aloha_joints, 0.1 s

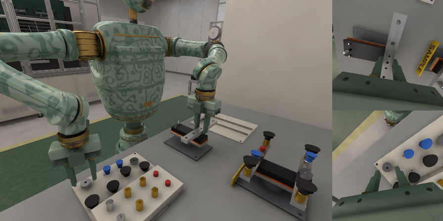R joints 102 81 -124 116 -123 76 -142, 353 -414 41, 1 0 -100, 38 93 0, 41. L joints 95 2 -102 74 120 -94 9, 489 -29 105, 1 1 -100, 100 0 1, 26. Torso joints 365. Base. Camera 754 -508 393, -63 67 -38, 72 69 2
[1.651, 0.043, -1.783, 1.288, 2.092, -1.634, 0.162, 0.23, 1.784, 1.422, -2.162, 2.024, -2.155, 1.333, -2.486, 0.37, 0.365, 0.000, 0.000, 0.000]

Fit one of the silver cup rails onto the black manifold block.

[1.625, 0.038, -1.789, 1.274, 2.062, -1.614, 0.151, 0.00, 1.784, 1.422, -2.162, 2.024, -2.155, 1.333, -2.486, 0.37, 0.365, 0.000, 0.000, 0.000]
